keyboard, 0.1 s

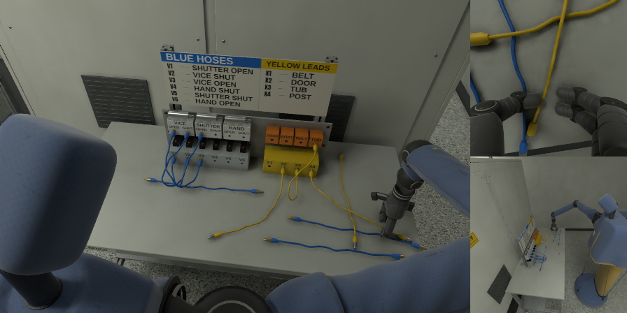R 533 1071 724, 0 100 0, 39 0 92, 21, tips 0 -22 158, 15 21 160, -15 21 160. Base. Camera 1073, 0 71 71, 100 0 0

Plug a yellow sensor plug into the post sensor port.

> d9 s1
